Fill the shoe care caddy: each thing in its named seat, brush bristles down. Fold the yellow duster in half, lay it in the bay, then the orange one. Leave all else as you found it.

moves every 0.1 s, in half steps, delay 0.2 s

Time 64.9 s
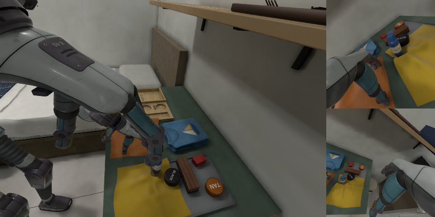C536 R481548291500600500600500494119t521486652i530630654m506630655e394530201 L483641359501600502404501474103t516504654i533381655m508382654e379612432

L507506468t506500500
Lm501499500
Lt506501500i500499499
L500506497t505501500
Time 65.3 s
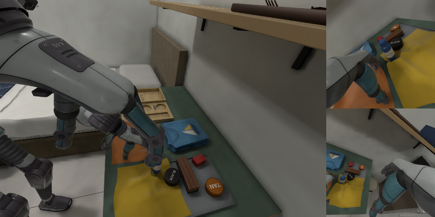C536 R481548291500600500600500494119t521486652i530630654m506630655e394530201 L485641353501600501404501474101t516503653i533382655m508383654e381613428

Li500500499
Lm501500500
Lt504500500i500501500
hold
L500500497m501500500
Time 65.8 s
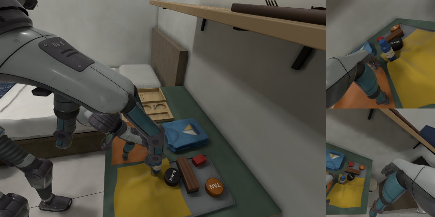C536 R481548291500600500600500494119t521486652i530630654m506630655e394530201 L485641353501600501404502474101t517504653i533382654m508383654e380613428

L500472497i500501500m501501500
L500442497t504499500
L501426498t501500500i500498500m500497500e527488498
L500436497t501504500i500494500m500493500e526488499
L500462500
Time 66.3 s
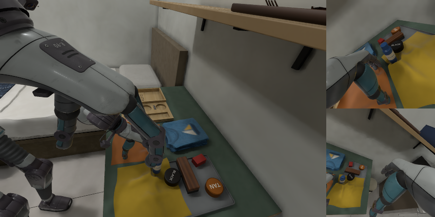C536 R481548291500600500600500494119t521486652i530630654m506630655e394530200 L485634353502600501404502474100t521503653i533383654m509384654e383612427

L500488500
hold
hold
L500470500t500497500i500503500m500503500
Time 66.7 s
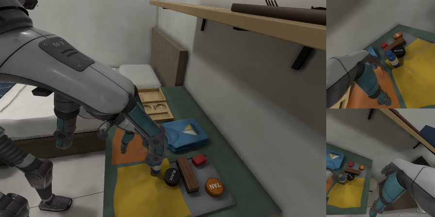C536 R481548291500600500600500494119t521486652i530630654m506630655e394530201 L485627353502600501404502474110t522508653i533377654m509377654e385611427

L501442498500502500500t500493500i500506500m500506500
L514426491500516500500t500491500i500509500m500509500
L527434485500530503500t500495500i500505500m500506500
L536456482500542503500t500495500i500505500m500506500e547466524
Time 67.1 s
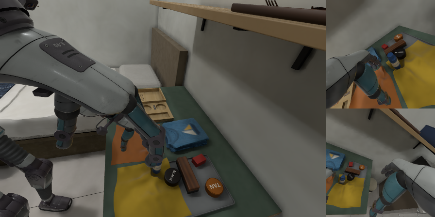C536 R481548291500600500600500494119t521486652i530630654m506630655e394530201 L485619352502600501403502475101t522503653i533382655m509381654e389609426

L540480480499548502500i500501500m500501500e540466530
L541496479499552502500t500489501i500505501m500505501
L543498477497552500500t500498500i500503500m500503500
L543500477497552500500t500495500i500503500m500503500
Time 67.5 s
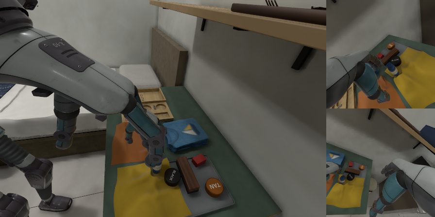C536 R481548291500600500600500494119t521486652i530630654m506630655e394530201 L493611348501600502400501506089t522497653i533387655m509387654e398602431

L541502479497550500500t500490500i500506500m500506500
L541502479497550500500t499502500i501500500m500499500
L543502477497552500500
L544500478497552500500i500497500m500497500
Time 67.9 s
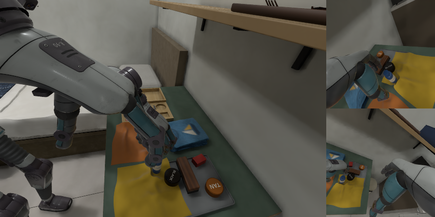C536 R481548291500600500600500494119t521486652i530630654m506630655e394530201 L501611343501600502409500541074t522487654i533393655m509393654e406595434

L544500478496552502500
L541502479498550503500
L543502477499550502500
L543504477497552500500
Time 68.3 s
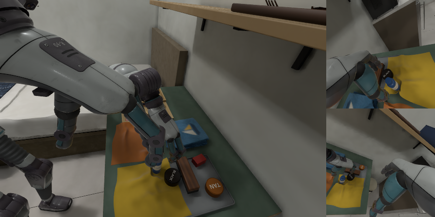C536 R481548291500600500600500494119t521486652i530630654m506630655e394530201 L510611339500600501430500572084t521494654i534390655m509390654e415587433

L543508477497550500500
L537530481499546502500
L529552482499538502500
L517566491499522502500
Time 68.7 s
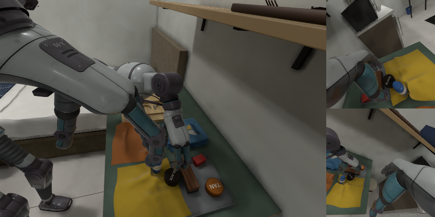C536 R481548291500600500600500494119t521486652i530630654m506630655e394530201 L518613334500600501460500592084t521494654i533390655m509390654e425579425

L508558496500508500500
L500536500
L499514502
hold
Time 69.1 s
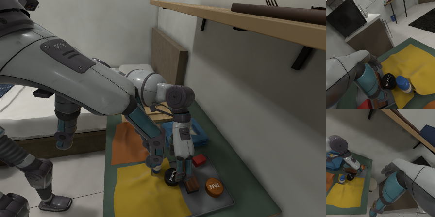C536 R481548291500600500600500494119t521486652i530630654m506630655e394530201 L522625332499600501474499597084t521494654i533390655m509390654e426579420

hold
hold
hold
L497518490
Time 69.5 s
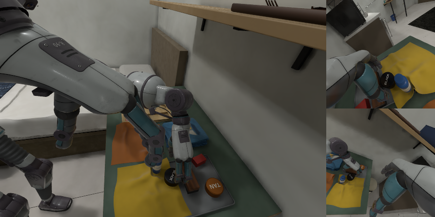C536 R481548291500600500600500494119t521486652i530630654m506630655e394530201 L522626332499600501474499596084t521494654i533390655m509390654e426579420

L495536481
L495546481
L500540490
L500538497
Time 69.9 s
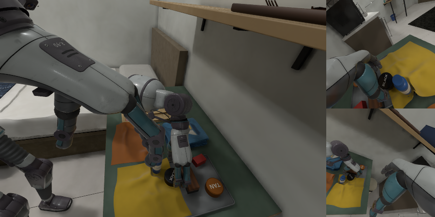C536 R481548291500600500600500494119t521486652i530630654m506630655e394530201 L521631329499600501474499596084t521494654i533390655m509390654e425581417

L497536500
L499522502
hold
hold
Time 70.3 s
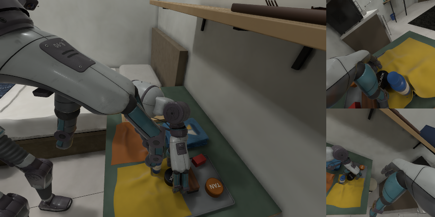C536 R481548291500600500600500494119t521486652i530630654m506630655e394530201 L521638329499600501474499596084t521494654i533390655m509390654e424583415

hold
L500502500t501499500m500502500
L500502500t501496500i500504500m500505500
Lt500492500i500507500m500508500
Lt500490500i500510500m500510500
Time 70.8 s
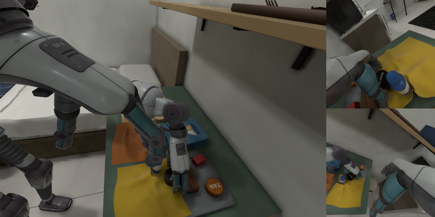C536 R481548291500600500600500494119t521486652i530630654m506630655e394530201 L521638329500600501474499596083t521494653i533390655m509391654e424582415

Lt500490500i500511500m500511500
Lt500490500i500511500m500511500
Lt500491500i500511500m500511500
L500498500t500499500i500500499m500500499
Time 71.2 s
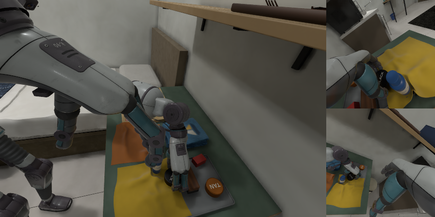C536 R481548291500600500600500494119t521486652i530630654m506630655e394530201 L521638329500600501474499596061t521484654i533402655m509403655e424583415

L500484500t501494499i500500499m500500499
L500466500t501488498i499502499m500502498
L500456500i499504500m499504499
L500460500t501488499i499508500m499508499
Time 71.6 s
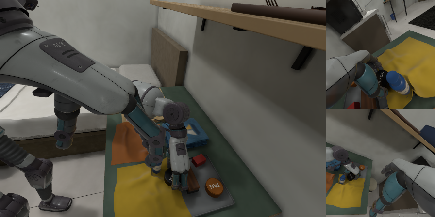C536 R481548291500600500600500494119t521486652i530630654m506630655e394530201 L521635329500600501474499596059t522483653i534403654m509404654e424582416

L500476500
Li500508499
hold
hold
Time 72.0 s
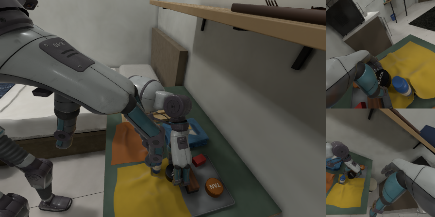C536 R481548291500600500600500494119t521486652i530630654m506630655e394530201 L521629329500600501474499596058t522483653i533404655m509405655e425581417

hold
L498468499
L500436500e513480515
L503400502e520468523
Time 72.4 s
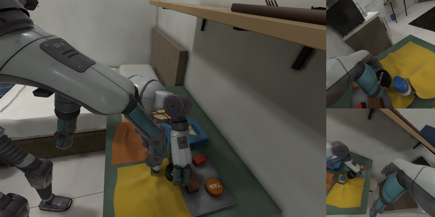C536 R481548291500600500600500494119t521486652i530630654m506630655e394530201 L521629329499600501474499596058t522483653i534404655m509406655e425580418

L499388514500496500500e518468529
L495396546500484500500
L492418587500472500500
L487458619499464502500
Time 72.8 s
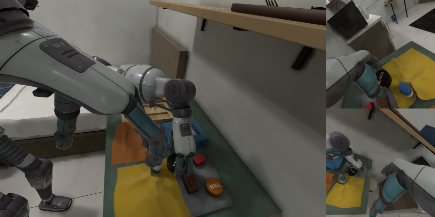C536 R481548291500600500600500494119t521486652i530630654m506630655e394530201 L521609331500600501472499596058t522483653i534404655m509406655e428575425

L488484632499462502500
L487500636499460502500
L488500634500458500500
L486500633502458501500
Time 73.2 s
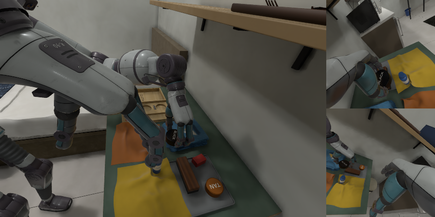C536 R481548291500600500600500494119t521486652i530630654m506630655e394530201 L518601355500600500448500585058t522483653i534404655m509406655e418578445

L485498635502460501500
L485500635502460501500
L485500635502458501500
L486500633500458500500
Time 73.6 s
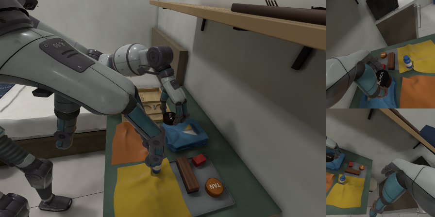C536 R481548291500600500600500494119t521486652i530630654m506630655e394530200 L515601383500600500425500566058t522483653i534404655m508406655e405579463

L486498633501460498500
L486500633503460500500
L486498633502458501500
L486500633502458501500
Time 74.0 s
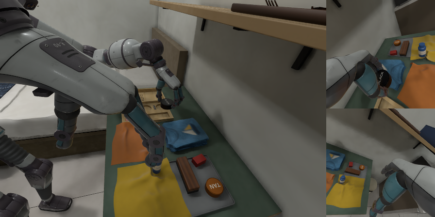C536 R481548291500600500600500494119t521486652i530630654m506630655e394530200 L512601411500600500409500541058t522483653i534404655m508406655e392578477

L485504632503460500500
L487526623503462500500t500487499m501505499
L489554607502468501500
L492588570502480501500
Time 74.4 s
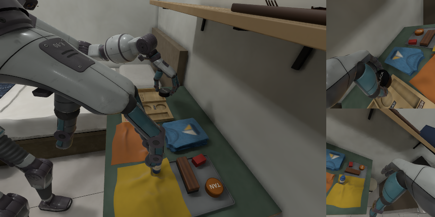C536 R481548291500600500600500494119t521486652i530630654m506630655e394530201 L510601438500600500401500513058t522483653i534404655m508406655e381575487

L497608530501490498500
L500602507
L501576498
L500540497
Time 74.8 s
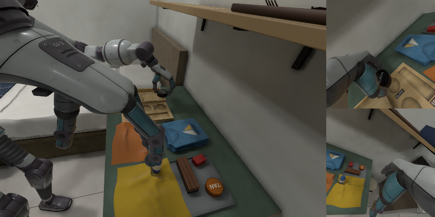C536 R481548291500600500600500494119t521486652i530630654m506630655e394530201 L508619451500600500400500499058t521483653i534404655m509405655e374580487

hold
hold
hold
L501502498
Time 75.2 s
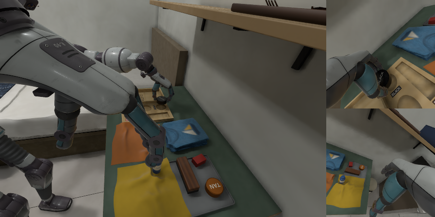C536 R481548291500600500600500494119t521486652i530630654m506630655e394530201 L508627451500600500400500499058t521483653i534404655m509405655e373582486

hold
hold
hold
L496510495
